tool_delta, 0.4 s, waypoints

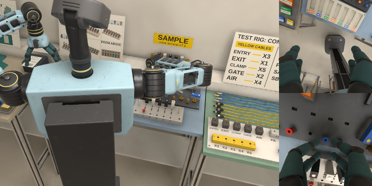R 105 958 1088, 0 100 0, 100 0 3, 24, tips 18 -20 131, 19 20 131, -19 20 131, -19 -20 131. L -401 651 943, 0 100 0, 99 0 11, 112, tips 19 66 131, 19 -66 131, -19 -66 131, -19 66 131. Base. Camera 992, 3 66 75, 100 -4 0

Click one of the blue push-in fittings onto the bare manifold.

R500500512500500500499t500500500i500500499m500500500r500500500 L500500500
